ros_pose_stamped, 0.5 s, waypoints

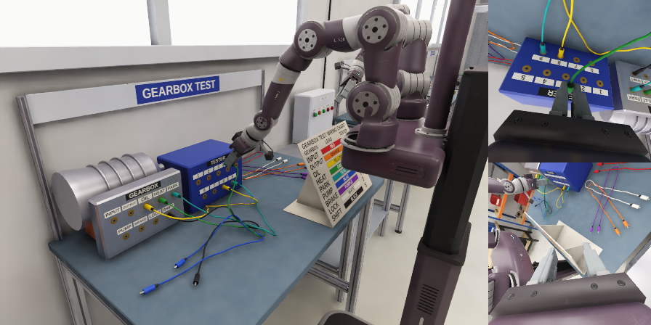R 347 -346 1213, 11 72 -68, 64 -58 -51, 50. L 517 201 1040, 64 5 -77, -7 100 1, 13. Base. Camera -156 966 1431, 58 -73 -36, -78 -62 0
right_pose: {position: {x: 0.3465, y: -0.3465, z: 1.2131}, orientation: {x: -0.869, y: -0.293, z: -0.183, w: 0.354}}
right_gripper: {position: 0.0497}
left_pose: {position: {x: 0.5168, y: 0.2009, z: 1.0395}, orientation: {x: -0.033, y: 0.940, z: 0.017, w: 0.340}}
left_gripper: {position: 0.0126}
base: {forward: 0.0000, left: 0.0000, turn_left: 0.000}

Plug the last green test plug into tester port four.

right_pose: {position: {x: 0.3465, y: -0.3473, z: 1.2131}, orientation: {x: -0.869, y: -0.292, z: -0.183, w: 0.354}}
left_pose: {position: {x: 0.5239, y: 0.1422, z: 1.0406}, orientation: {x: -0.004, y: 0.940, z: 0.001, w: 0.340}}
left_gripper: {position: 0.0000}
